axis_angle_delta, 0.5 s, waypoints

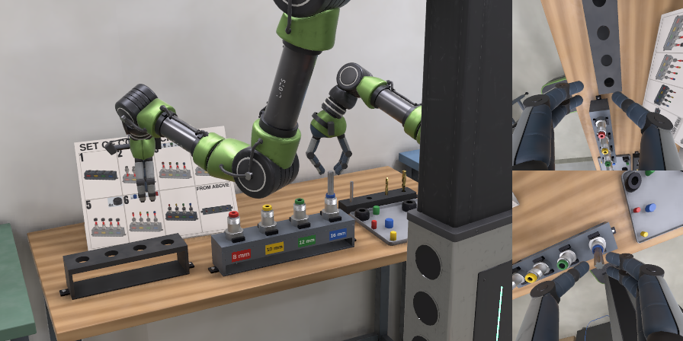R 473 -98 1039, -1 -3 -100, -44 -90 3, 23, tips 0 -21 145, 12 20 147, -12 20 147. L 559 368 1057, -1 0 -100, 92 -39 0, 41, tips 0 29 145, 12 -28 147, -12 -29 147. Base. Camera -957 954 1690, 81 -47 -35, -51 -86 -3

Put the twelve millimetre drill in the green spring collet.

right position: 3.1 -9.0 2.7; rotation: 0.06 -0.04 -1.00 7.7; gripper: 2.4; thumb: 0.0 0.0 0.0; index: 0.0 0.0 0.0; middle: 0.0 0.1 0.0
left position: 0.0 0.0 0.0; gripper: 4.1; thumb: 0.0 0.0 0.0; index: 0.0 0.0 0.0; middle: 0.0 -0.1 0.0
base: 0.0 -0.1 0.0
